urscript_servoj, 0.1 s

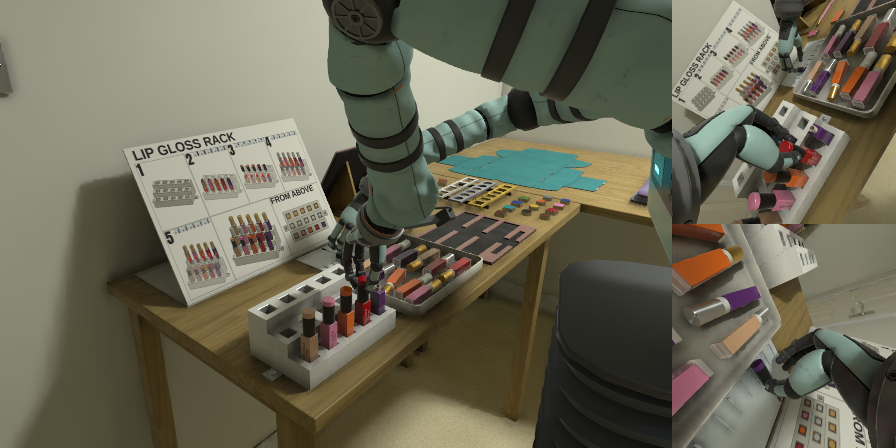R joints 62 59 -72 84 98 -33 -40, 587 -221 43, 35 -11 -93, 30 95 0, 25, tips 12 21 105, 18 59 106, 3 58 106. L joints 116 36 -126 114 43 -39 119, 455 20 103, 0 1 -100, -82 57 1, 11, tips 14 -27 104, 18 -50 105, 3 -50 105. Torso joints 246. Base. Camera 224 652 466, 37 -85 -37, -92 -40 0
servoj([1.0790, 1.0308, -1.2486, 1.4645, 1.7057, -0.5846, -0.6950]) # right
rq_move(176) # right
set_thumb([0.012, 0.021, 0.105]) # right
set_index([0.018, 0.059, 0.106]) # right
set_middle([0.003, 0.058, 0.106]) # right
servoj([2.0229, 0.6198, -2.1962, 1.9971, 0.7457, -0.6836, 2.0711]) # left
rq_move(222) # left
set_thumb([0.014, -0.027, 0.104]) # left
set_index([0.018, -0.050, 0.105]) # left
set_middle([0.003, -0.050, 0.105]) # left
set_torso([0.246])
set_base([0.000, 0.000, 0.0000])

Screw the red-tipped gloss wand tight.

servoj([1.0784, 1.0294, -1.2485, 1.4628, 1.7070, -0.5846, -0.6968]) # right
rq_move(175) # right
servoj([2.0156, 0.6684, -2.2430, 1.9230, 0.5130, -0.2884, 1.7249]) # left
rq_move(255) # left
set_thumb([0.014, -0.038, 0.100]) # left
set_index([0.017, -0.042, 0.102]) # left
set_middle([0.004, -0.046, 0.103]) # left
set_base([0.000, 0.000, 0.0001])
